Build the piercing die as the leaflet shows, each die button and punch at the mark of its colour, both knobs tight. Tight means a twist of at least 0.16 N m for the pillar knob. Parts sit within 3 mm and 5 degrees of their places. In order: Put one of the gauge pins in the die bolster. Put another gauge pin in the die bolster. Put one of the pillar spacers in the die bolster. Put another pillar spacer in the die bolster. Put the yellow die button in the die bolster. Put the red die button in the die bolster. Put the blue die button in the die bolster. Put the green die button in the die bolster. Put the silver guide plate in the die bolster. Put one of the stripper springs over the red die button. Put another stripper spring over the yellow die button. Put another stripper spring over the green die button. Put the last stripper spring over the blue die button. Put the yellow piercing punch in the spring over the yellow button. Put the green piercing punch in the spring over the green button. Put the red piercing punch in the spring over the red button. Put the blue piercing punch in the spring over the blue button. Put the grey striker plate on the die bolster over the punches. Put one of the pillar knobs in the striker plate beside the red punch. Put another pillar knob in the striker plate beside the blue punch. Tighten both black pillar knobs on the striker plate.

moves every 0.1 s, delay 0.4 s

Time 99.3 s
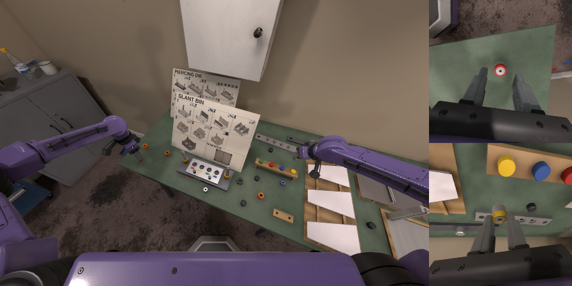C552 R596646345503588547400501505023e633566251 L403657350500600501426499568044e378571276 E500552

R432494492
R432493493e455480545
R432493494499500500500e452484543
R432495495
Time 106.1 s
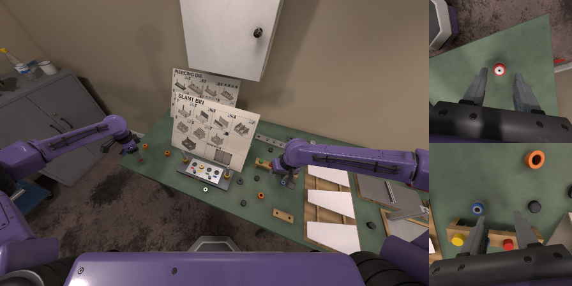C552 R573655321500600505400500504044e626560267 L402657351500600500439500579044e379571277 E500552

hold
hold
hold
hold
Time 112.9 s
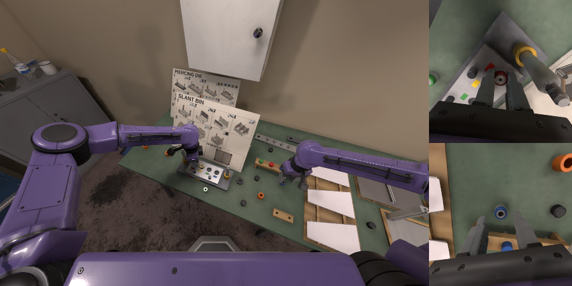C552 R581657318500600500400500504044e629563262 L475660341500600500487500599022e410571303 E500552

L500495499
L499489499
R500500501 L498479498e493490496
L495472494e490486494
L486472484e479486488
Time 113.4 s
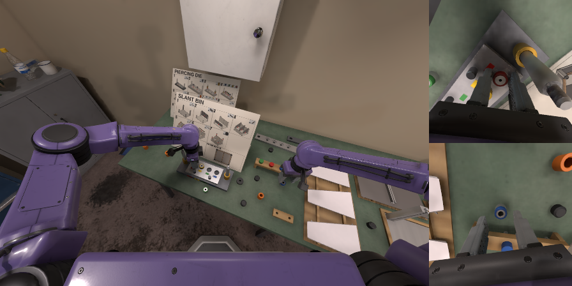C552 R581657318500600500400500504044e629563261 L475661341500600500487500599031e410571303 E500552

L475478475e468488481
L461487472
L452494475
L455498482
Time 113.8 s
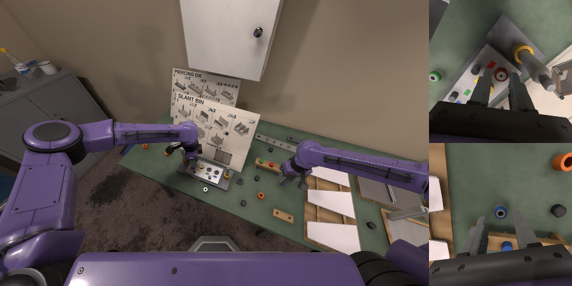C552 R581657318500600500400500504044e629563261 L475655340500600500487500599031e408568301 E500552

L465500489
L480501495
R501500500
hold
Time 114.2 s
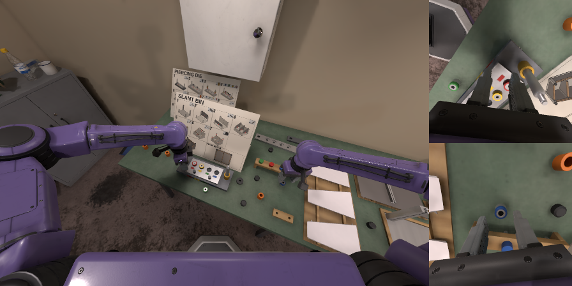C552 R581657319500600500400500504044e629563262 L464649332500600500487500599031e395565294 E500552

hold
hold
hold
hold
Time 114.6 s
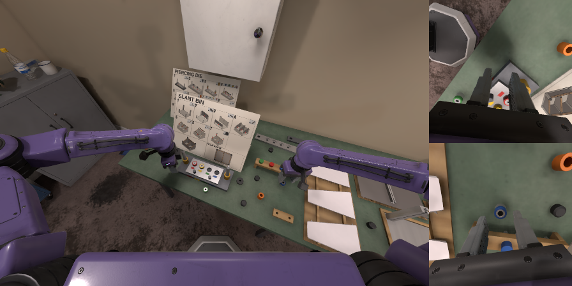C552 R581657319500600500400500504044e629563262 L455649329500600500487500599031e389565288 E500552

hold
R499500499
hold
hold
R500500500
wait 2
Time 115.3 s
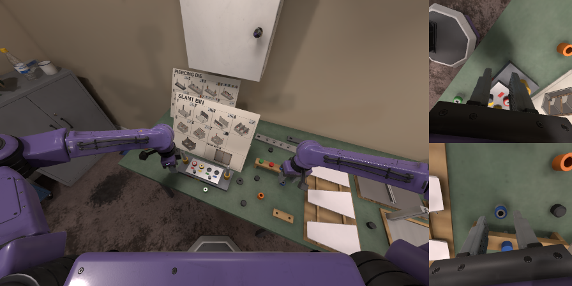C552 R581657318500600500400500504044e629563261 L455649329500600500487500599031e389565288 E500552

R500504500
R500509500
R500516500
R500520500
R500519500
R500514500e498505506
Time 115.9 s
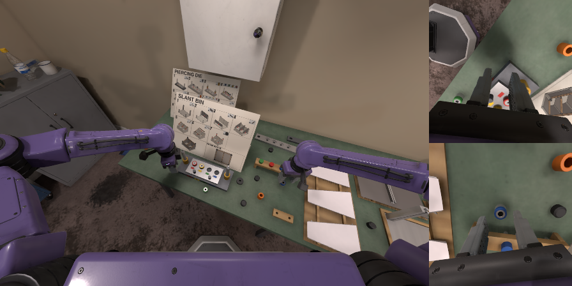C552 R581658318500600500400500504044e629563262 L455649329500600500487500599031e389565288 E500552

R500507500
R500503499500500500500
L500499500
R500500500
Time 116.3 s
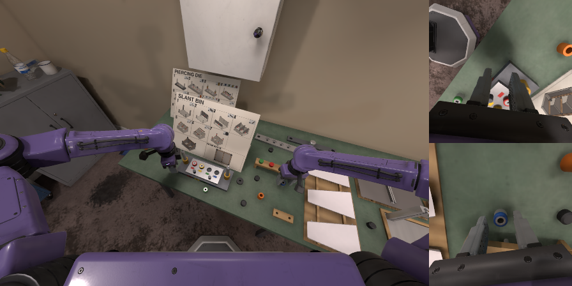C552 R581664318500600500400500504044e628563265 L455649329500600500487500599031e389565288 E500552

R500500500500500500460
R500500500500500500460
R500500500500500500461
hold
R500497500
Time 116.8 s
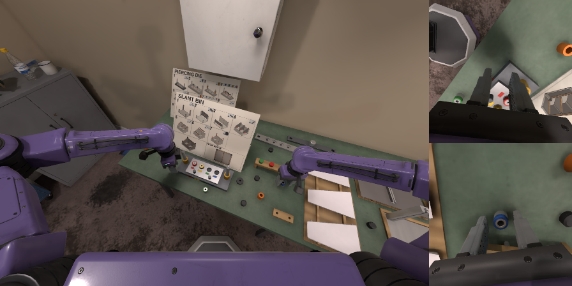C552 R581665318500600500400500504044e628564266 L455649329500600500487500599031e389565288 E500552

R500493500
R500486500
R500479500
R500476500
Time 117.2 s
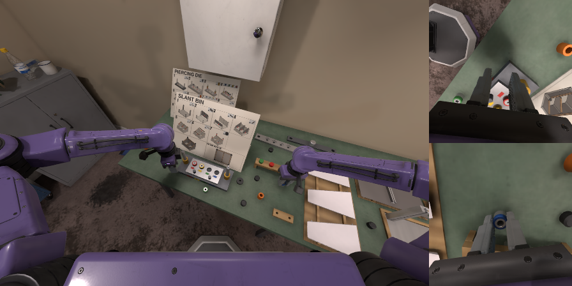C552 R581665318500600500400500504023e628564266 L455649329500600500487500599031e389565288 E500552

R500479500
R500485500
hold
hold
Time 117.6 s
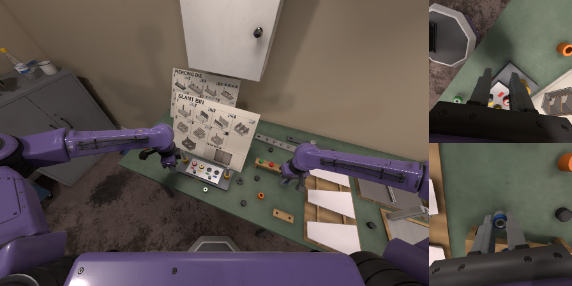C552 R581660318500600500400500504023e628563263 L455649329500600500487500599031e389565288 E500552

hold
hold
R493498501500499500500
R484495504500497500500
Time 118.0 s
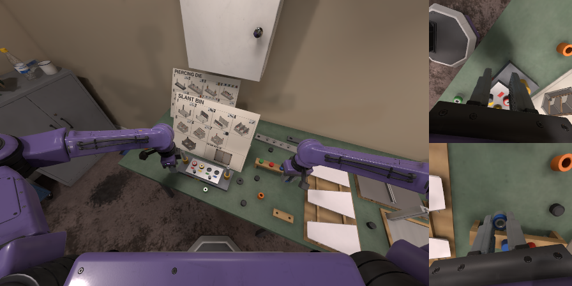C552 R581656318500600500400500504023e629563261 L455649329500600500487500599031e389565288 E500552

R467491510500494500500e484485529
R453487515500491500500e475479540
R443484520500489500500e466479548
R439483524500488500500e460480549
R437482526500488501500e455483547
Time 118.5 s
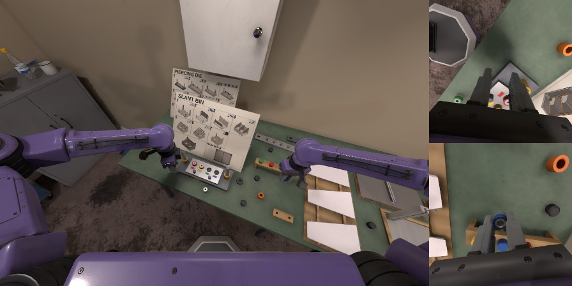C552 R578655319500600500400500502023e628561263 L455649329500600500487500599031e388565288 E500552

R437482527500488501500e454487543
R436482525500488501500e453490538
R435485523500487501500e452495535
R435493517500487501500e451500532
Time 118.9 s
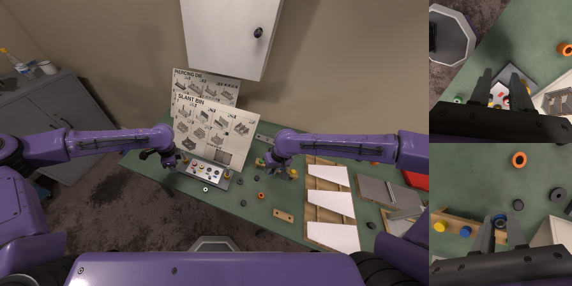C552 R560650326501600500401501490023e618554278 L455649329500600500487500599031e389565288 E500552

R434502511500488501500e450505530
R435512502501488501500e449509527
R437519494501488501500e451513523
R442523486501489501500e454515519
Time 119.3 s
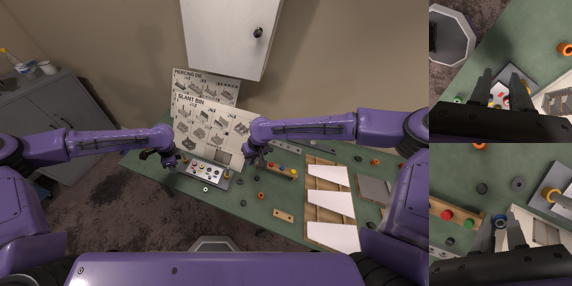C552 R538644334501600499403501475023e601550292 L455649329500600500487500599031e389565288 E500552

R449523483500490501500e458516515
R463519484500493501500e469513510
R477514489500495501500
R490508495
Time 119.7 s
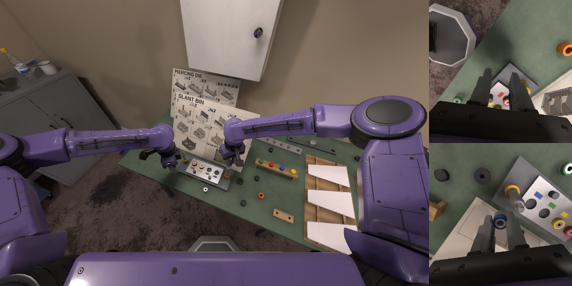C552 R516648335501600499408500462023e584553302 L455649329500600500487500599031e389565288 E500552

hold
hold
hold
hold
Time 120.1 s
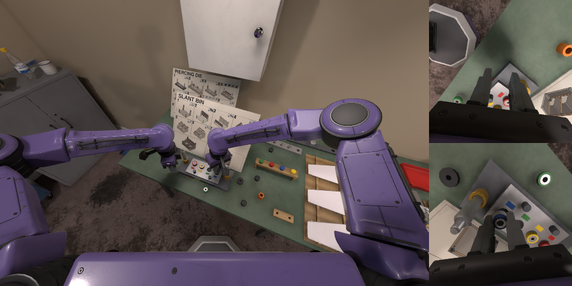C552 R504655330501600499411500454023e572557306 L455649329500600500487500599031e389565288 E500552

R499503500501500500500
R499506500
R499510501
R500512501
R500512500
R500509500
